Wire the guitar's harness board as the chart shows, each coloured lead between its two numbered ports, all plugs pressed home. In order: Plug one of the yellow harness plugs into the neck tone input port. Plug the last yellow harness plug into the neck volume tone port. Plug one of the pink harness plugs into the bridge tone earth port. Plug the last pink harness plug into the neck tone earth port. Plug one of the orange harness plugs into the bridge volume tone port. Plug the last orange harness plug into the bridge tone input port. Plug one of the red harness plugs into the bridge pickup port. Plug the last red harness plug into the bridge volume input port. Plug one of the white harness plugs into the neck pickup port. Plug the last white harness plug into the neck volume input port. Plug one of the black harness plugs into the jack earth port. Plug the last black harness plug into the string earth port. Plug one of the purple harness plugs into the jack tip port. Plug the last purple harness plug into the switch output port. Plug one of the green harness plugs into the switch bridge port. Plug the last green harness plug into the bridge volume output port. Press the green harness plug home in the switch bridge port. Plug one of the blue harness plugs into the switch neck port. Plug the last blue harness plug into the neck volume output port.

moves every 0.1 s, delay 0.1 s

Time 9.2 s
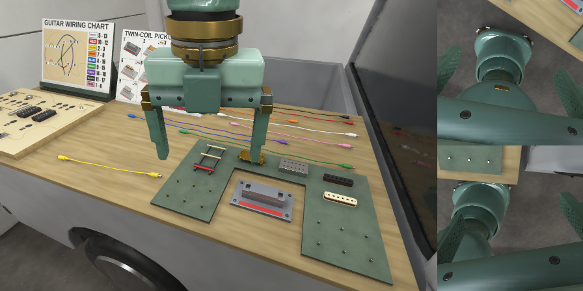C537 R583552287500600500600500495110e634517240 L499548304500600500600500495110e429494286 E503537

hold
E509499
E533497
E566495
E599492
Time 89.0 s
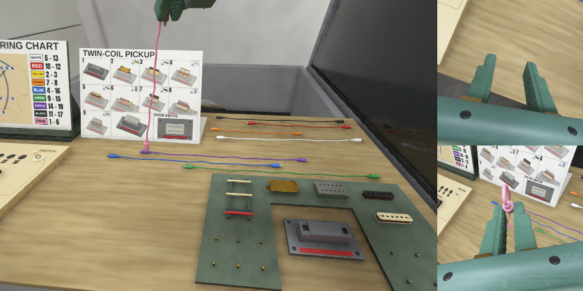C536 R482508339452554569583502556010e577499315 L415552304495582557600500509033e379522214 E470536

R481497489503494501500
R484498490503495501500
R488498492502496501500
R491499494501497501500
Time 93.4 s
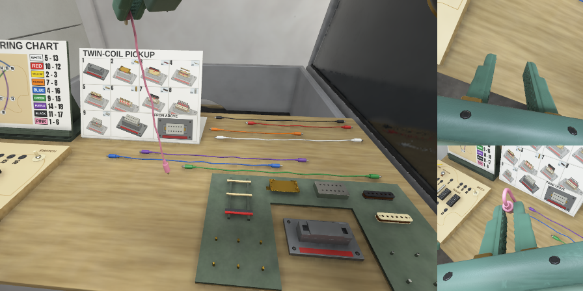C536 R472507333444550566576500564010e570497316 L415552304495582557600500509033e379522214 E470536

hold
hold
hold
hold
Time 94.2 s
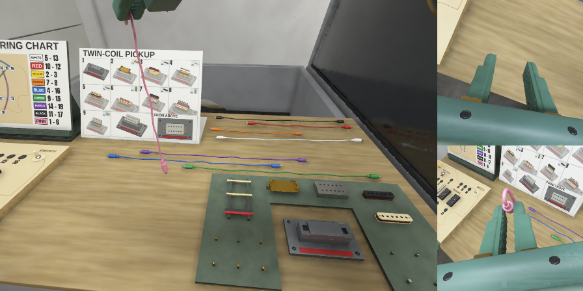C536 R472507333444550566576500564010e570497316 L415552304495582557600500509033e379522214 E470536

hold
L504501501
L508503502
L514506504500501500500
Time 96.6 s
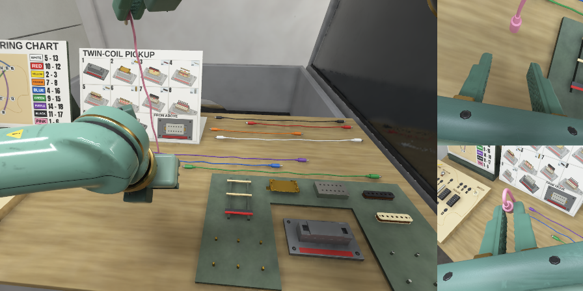C536 R472507333444550566576500564010e570497316 L473580325500582558600500500042e409527259 E470536

hold
L500500501500501500503
L500500503500501501497
L500500506
L500500509500500500497
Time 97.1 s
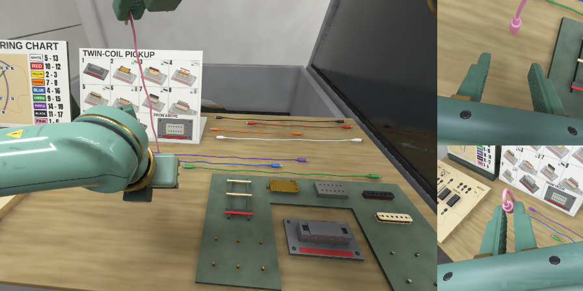C536 R472507333444550566576500564010e570497316 L473580326501582558600500499039e410528259 E470536

L499500512
L499500514500500500497
L500499515
L500499514
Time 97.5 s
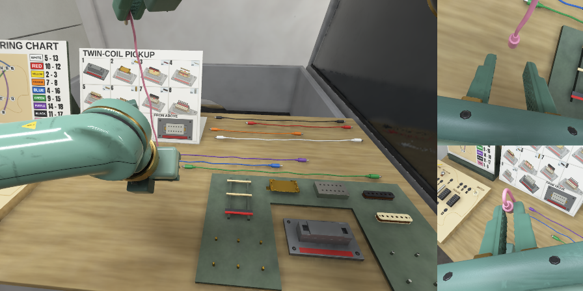C536 R472507333444550566577500564010e570497316 L472580331500582557600500499033e411529260 E470536

L500499512
L500499510500500500497
L500499507
L500500505
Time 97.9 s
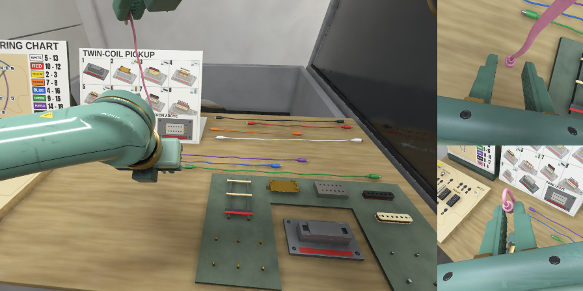C536 R472507333444550566577500564010e570497316 L472580337500582557600500499030e414530262 E470536

L500500502
hold
hold
L500499500500500500470
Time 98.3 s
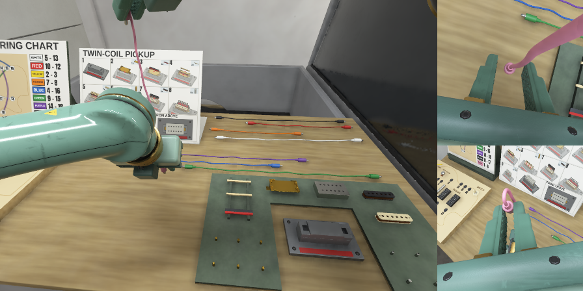C536 R472507333444550566576500564010e570497316 L472580338500582557600500499030e415531263 E470536

hold
hold
hold
hold
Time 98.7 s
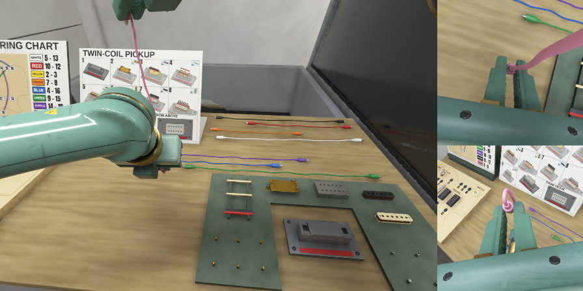C536 R472507333444550566576500564010e570497316 L472580338500582557600500499010e415531263 E470536

hold
L497499499501499500500
L493498499
L486497500500498500500
L480496501500497500500
L474495502500497500500
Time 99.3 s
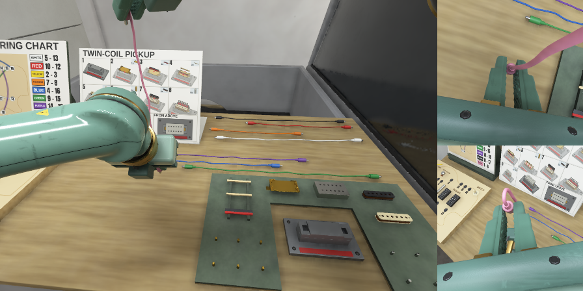C536 R472507333444550566576500564010e570497316 L469580338499582557600500501010e413531261 E470536

L469494502500496500500
R500503499 L466494501500495500500
R500507499499499499500 L465494501500495500500
R500514500498497498500 L465493502500495500500
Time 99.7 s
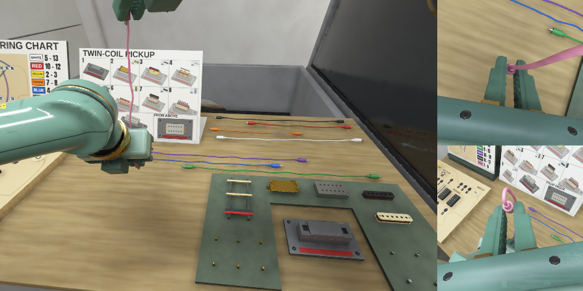C536 R472508333444550566576500564010e570497316 L456578339496582557600500507010e406531257 E470536

R500521501497496496500 L464493502500495500500
R499528502496495495500 L464493502500495501500
R498532501496495495500 L464494502500495500500
R499536501495494495500 L465493502500495500500
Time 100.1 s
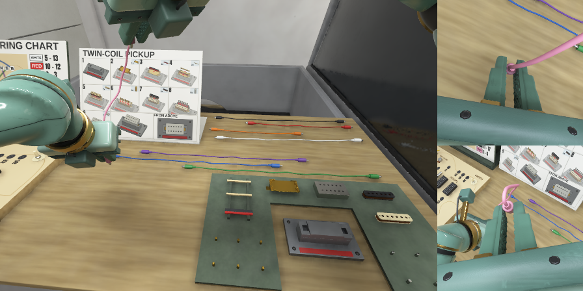C536 R471517333443556561573499569010e571501319 L440575340492582557599500514010e400530252 E470536

R500538502495494494500 L467493502500495500500
R500537503495494494500 L473494502500496500500
R500537502495493494500 L478495501500497500500
R500537502495493494500 L485497500501498501500
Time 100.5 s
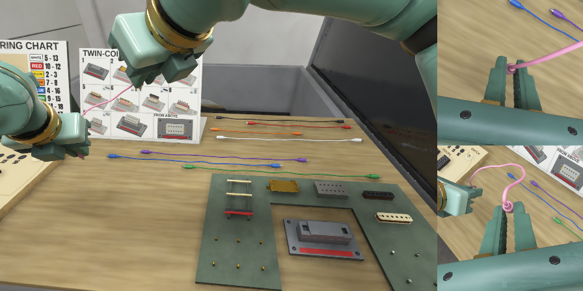C536 R471533334443564552566498575010e572509323 L426572341489582556598500520010e396531248 E470536

R500538502495494494500 L491497500501499501500
R499537502495494494500 L496499500500499500500
R499537502495494494500 L498499500
R500536502495494494500
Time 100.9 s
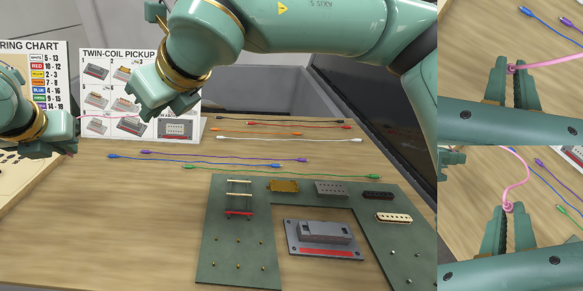C536 R470549336445573541559499581010e572516326 L422571342487582556597500523010e394531247 E470536

R500533501496494494500
R500528500496495495500
R500522500497496497500
R500516500498497498500
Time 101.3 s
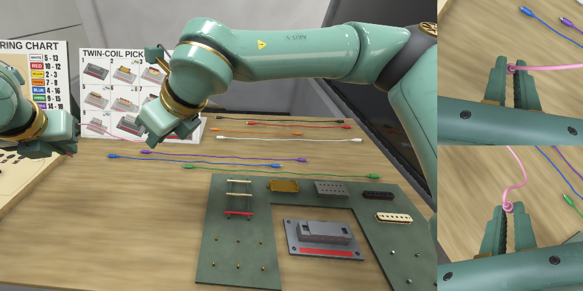C536 R470564336449580531551500586010e570522329 L422572342487582556597500523010e395531247 E470536

R500510500
R500504500
R500501499500500499500
hold
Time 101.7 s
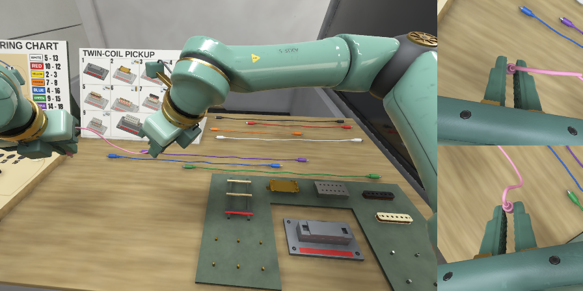C536 R470569337449581528549500587010e570525329 L422572342487582556597500523010e395531247 E470536

hold
hold
hold
hold
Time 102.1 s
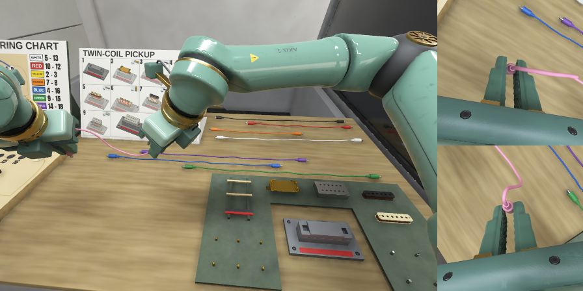C536 R470569337450582528549500587010e569524329 L422572342487582556597500523010e395531247 E470536

hold
B501503499
B503508498
B505512497
B506515497
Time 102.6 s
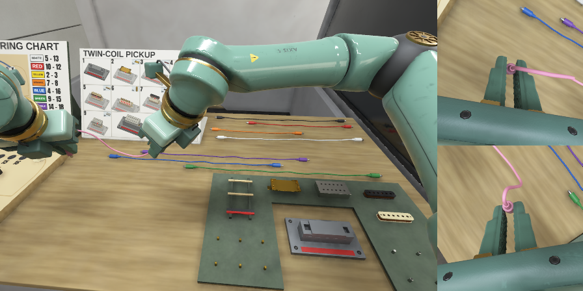C536 R470569337450582528549500587010e570524329 L421571342487582556597500523010e395531247 E470536

B508519496
B509522494
B511526493
B513530493
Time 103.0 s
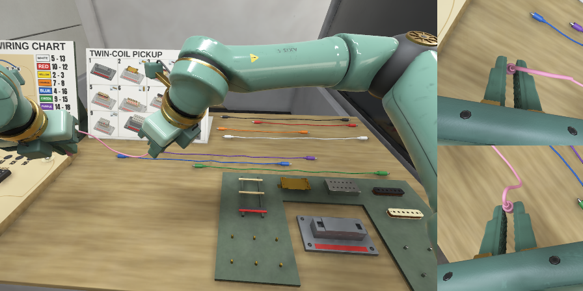C536 R470569337450582528549500587010e570524330 L422572342487582556597500523010e396531247 E470536

B514533492
B515536491
B516540490
B517542490
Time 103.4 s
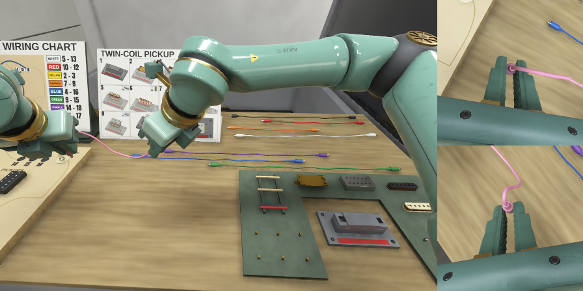C536 R470569337450582528549500587010e571524330 L422571342487582556597500523010e396531247 E470536

B519545489
B520547488
B521549487
B521551487
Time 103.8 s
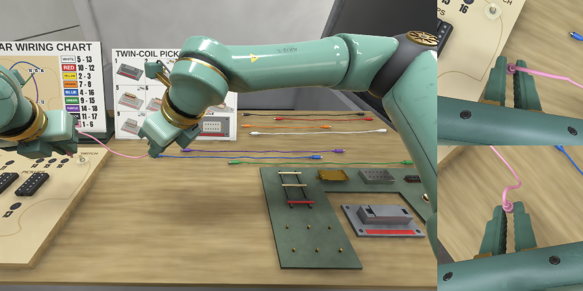C536 R470569337450582528549500587010e572524330 L422572342487582556597500523010e397531247 E470536

B522553487
B523555487
B523556487
B524557486
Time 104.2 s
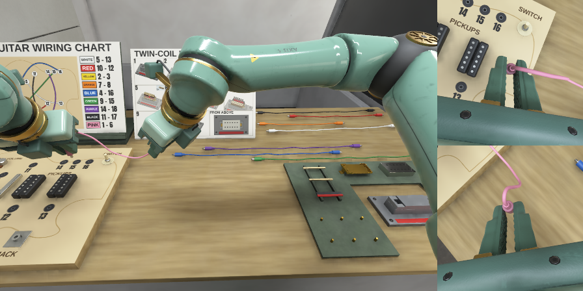C536 R470569337450582528549500587010e572524330 L422572342487582556597500523010e398531247 E470536

L501499499 B525557485
B525558485
B524558486
B524559486
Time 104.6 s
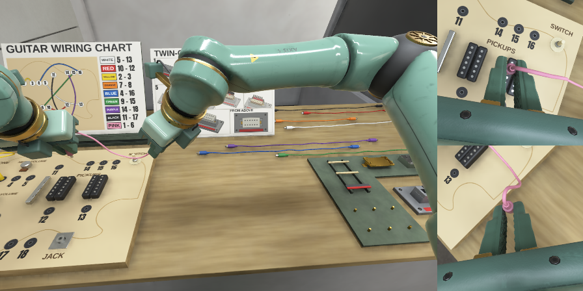C536 R470569337450582528549500587010e572524330 L422572342487582556597500523010e398531247 E470536

B525558486
B524557486
B524556486
B524555486
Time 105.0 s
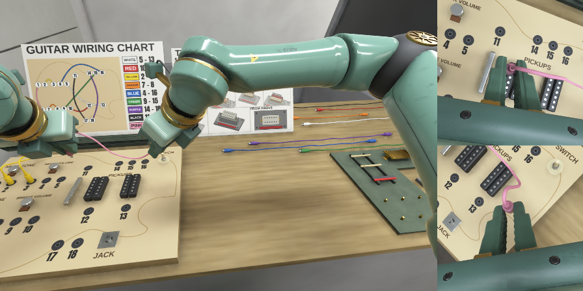C536 R470569337450582528549500587010e572524330 L422572341487582556597500523010e398531246 E470536

B523554487
B522553487
B521551487
B520549488
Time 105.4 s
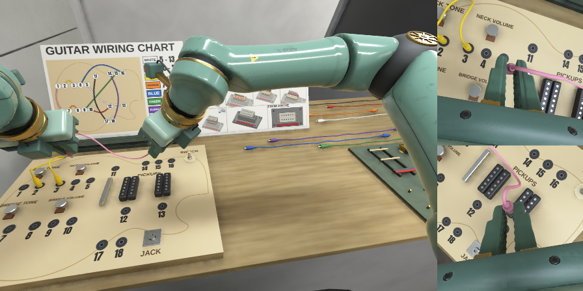C536 R470569337450582528549500587010e572524330 L422572342487582556597500523010e397531247 E470536

B519547489
B518544489
B517541490
B516538491
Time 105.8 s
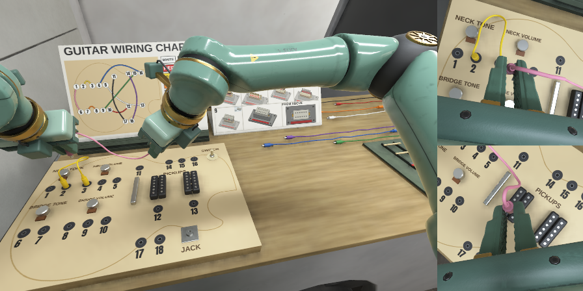C536 R470569337450582528549500587010e572524330 L422572342487582556597500523010e397531247 E470536

B515535491
B513532492
B512528493
B511524494
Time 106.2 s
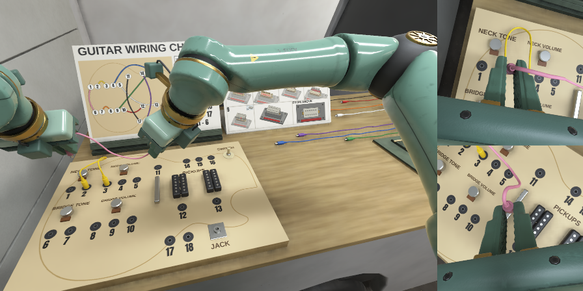C536 R470569337450582528549500587010e571524330 L422572342487582556597500523010e396531247 E470536

B509521495
B507518495
B505514496
B504510498
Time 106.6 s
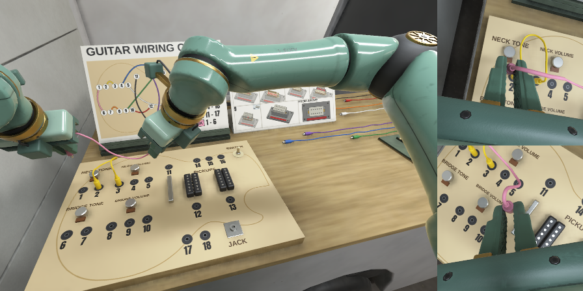C536 R470569337450582528549500587010e570524330 L422572342487582556597500523010e396531247 E470536

R502499500 B503506499
hold
hold
hold
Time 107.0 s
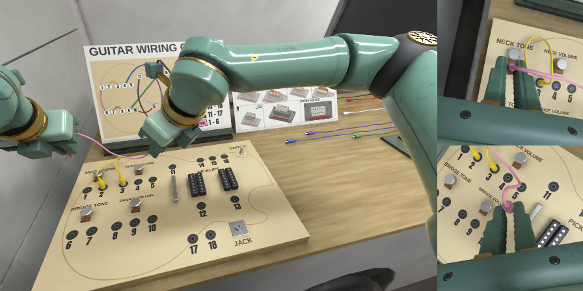C536 R470569337450582528549500587010e570524329 L422572342487582556597500523010e395531247 E470536

hold
hold
hold
hold
E510501
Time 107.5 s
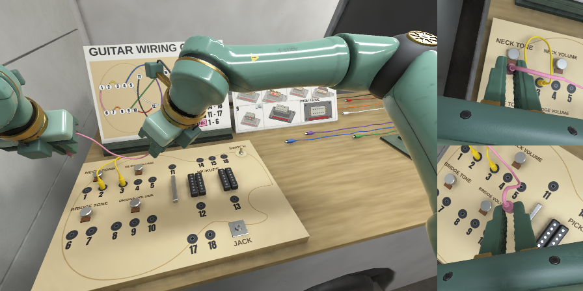C536 R470569337450582528549500587010e570524329 L422572342487582556597500523010e394531247 E470536

E535505
E566509
E589513
E594513
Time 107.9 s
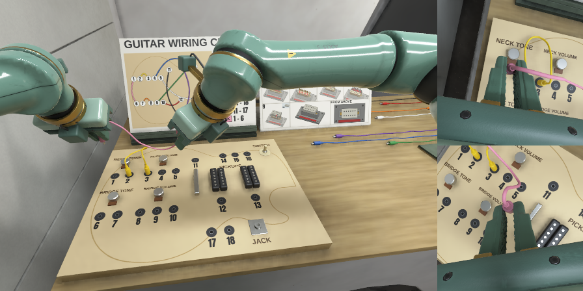C537 R489568341456582536563500578010e586524317 L442571354497582558600500506010e399530265 E480537

E576511
hold
hold
hold
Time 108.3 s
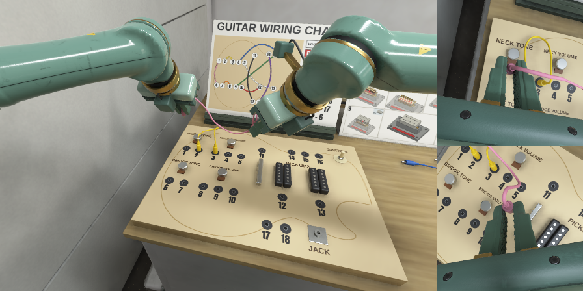C540 R523567340468582548583500555010e609523288 L483570366514582556597500476010e415529294 E497540

hold
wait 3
L500502499
L500504499
L499508499
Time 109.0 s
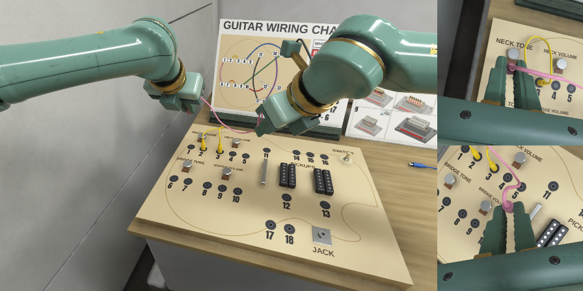C540 R525567340469582548584500554010e609523287 L484570366515582556597500475010e416529295 E498540

L499512498
L499516498
L499519499
L500521499
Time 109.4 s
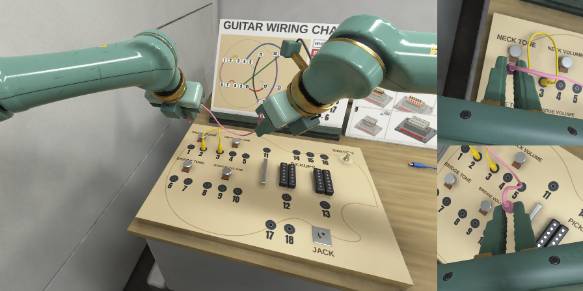C540 R525567340469582548584500554010e609523287 L484576366515582556597500475010e415532296 E498540

L500522498
L499522498
L499521498
L499517498
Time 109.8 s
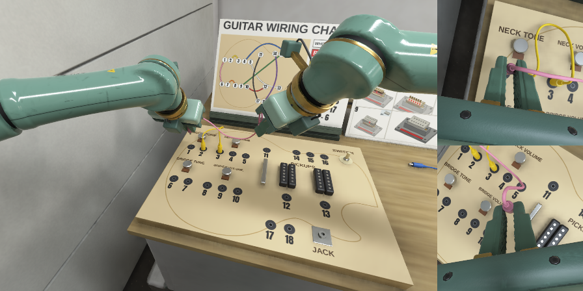C540 R525567340469582548584500554010e609523287 L484585366515582556597500475010e415538296 E498540

L499513498
L500509499
L500506499
hold
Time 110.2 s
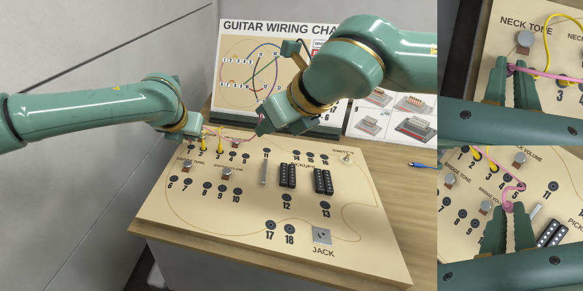C540 R525567340469582548584500554010e609523287 L484592365515582556597500475010e414541296 E498540

hold
hold
L500502500
L499504501
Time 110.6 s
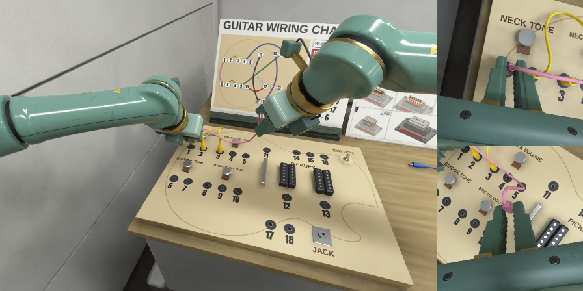C540 R525567340469582548584500554010e609523287 L483592365515582556597500475010e414542296 E498540

L499504500
L500502500
L500502500
L500502500
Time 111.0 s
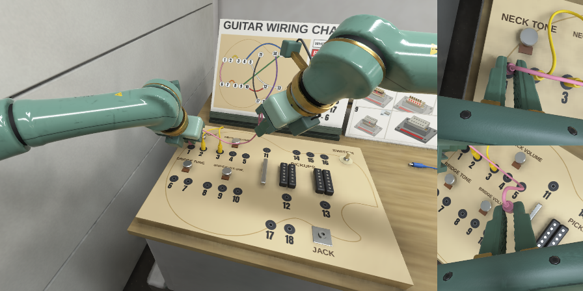C540 R525567340469582548584500554010e609523287 L483594366515582556597500475010e414543296 E498540

L500503499
L500503500
L500504500
L500504500
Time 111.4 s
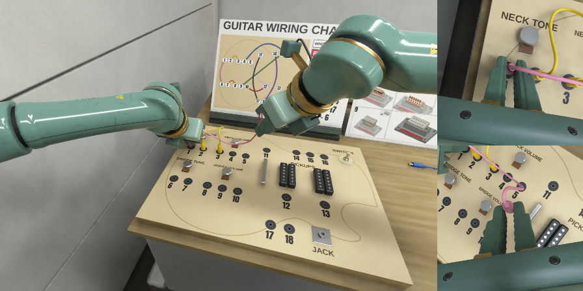C540 R525567340469582548584500554010e609523287 L483595366515582556597500475010e414544296 E498540

L499505500
L499506500499500500500
L499508500
L499509500
